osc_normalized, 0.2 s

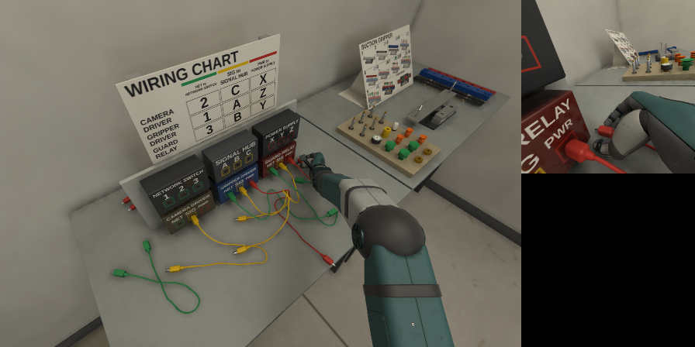R 517 669 15, -9 79 -61, 99 11 0, 16, tips 15 25 124, 15 69 125, 7 43 74. Base. Head 53 49. Camera -12 236 698, 40 52 -75, 79 -61 0

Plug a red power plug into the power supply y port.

[0.008, -0.015, -0.001, -0.063, -0.008, 0.021, 0.68, 0.000, 0.000, 0.000, 0.000, 0.000, 0.000, 0.000, 0.000, 0.000, 0.000, 0.000, 0.000, 0.000, 0.000]
